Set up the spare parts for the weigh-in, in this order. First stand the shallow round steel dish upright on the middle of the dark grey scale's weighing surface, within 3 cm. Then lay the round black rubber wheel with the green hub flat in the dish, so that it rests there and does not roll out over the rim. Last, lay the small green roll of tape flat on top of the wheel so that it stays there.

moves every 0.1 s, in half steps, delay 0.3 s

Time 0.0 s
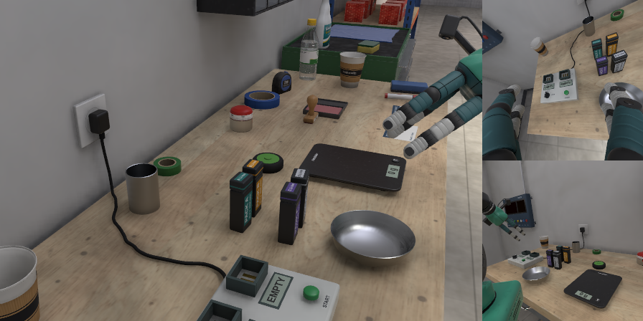C526 R553556381425566497534542584126t518426647i518574647m482574647r482426647e644461414

hold
Rt500498499i500503499m500503499r500497499
Rt500490495i500510495m500510495r500490495
Rt500481488i500520489m500520489r500480489
Rt500475482i500524484m500524484r500476484
Rt500482485i500520486m500520486r500480486
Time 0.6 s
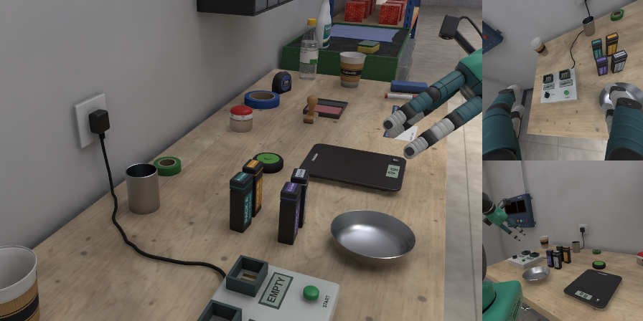C526 R553556381425566497534542584126t518423645i518576646m482576646r482424646e644461414

hold
hold
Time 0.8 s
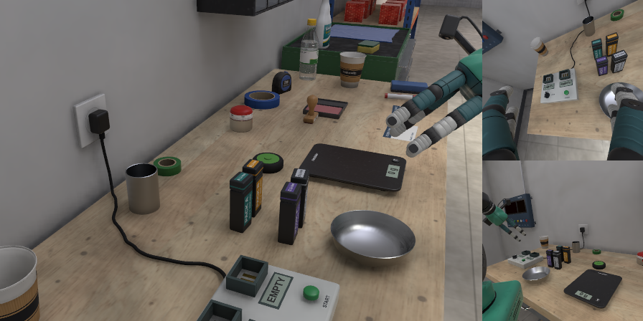C526 R553556381425566497534542584126t518409636i518590638m482590638r482410638e644461414

Ri500502498m500502498r500498498
hold
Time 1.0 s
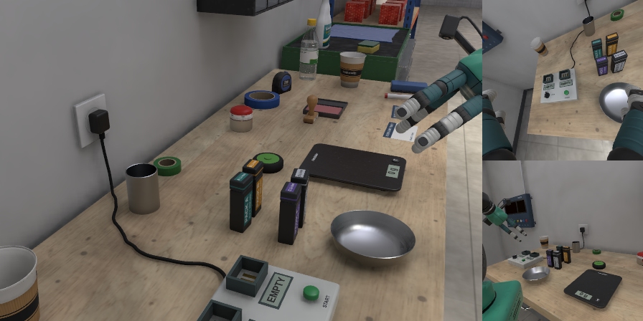C526 R553556381425566497534542584126t518400628i518600630m482600630r482400630e644461414

R500504500
R500516500e500516500
R500530500e501532502
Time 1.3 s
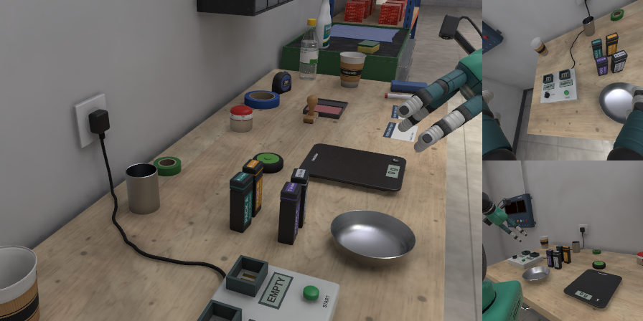C526 R553556381425566497534542584126t518399627i518602629m482602629r482398629e644461414

R500546500e500544500
R500556500e492546494
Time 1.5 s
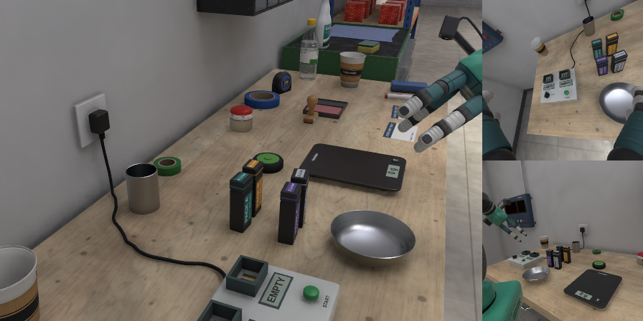C526 R553557381425566497534542584126t518399627i518602629m482602629r482398629e644462413

R500558500e492546494
R500550500e497546499
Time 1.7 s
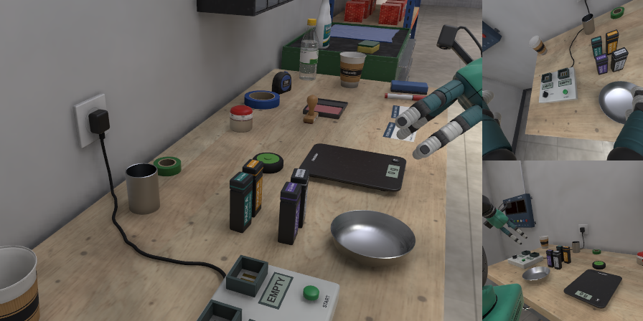C526 R553561381425566497534542584126t518399627i518601629m482601629r482399629e644466413

R500544500e503546501
R500544500e500546500
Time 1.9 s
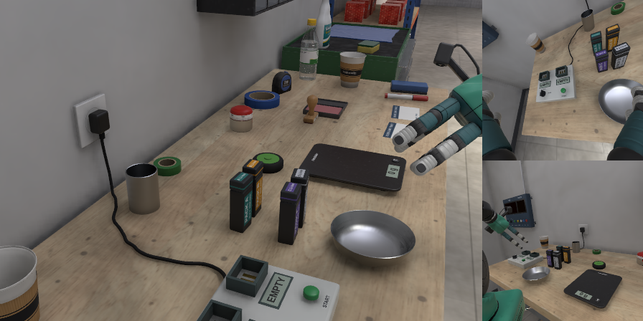C526 R553567381425566497534542584126t518399627i518601629m482601629r482399629e643471413

R500544500e500546500
R500544500e500544500
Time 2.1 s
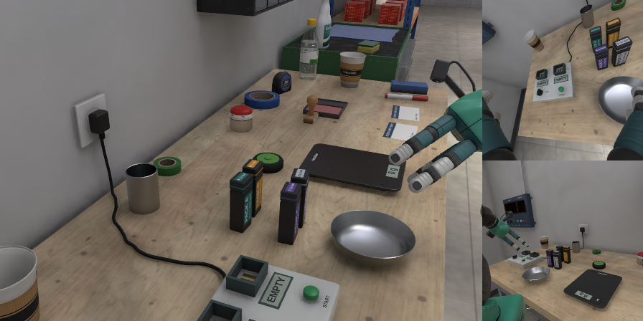C526 R553571381425566497534542584126t518399627i518601629m482601629r482399629e643475413

R501544502e501544502
R500546500e500546500
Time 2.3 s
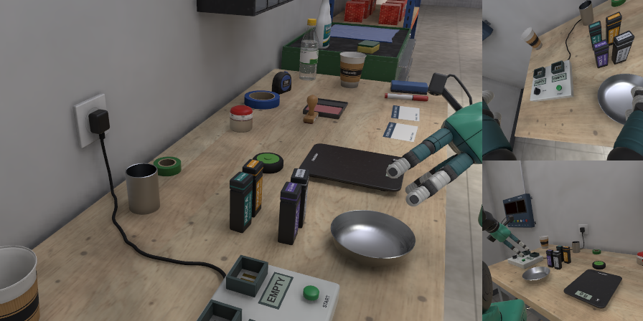C526 R553576381425566497534542584126t518399627i518601629m482601629r482399629e643480413

R500538500e506546504
R500524500e511538507
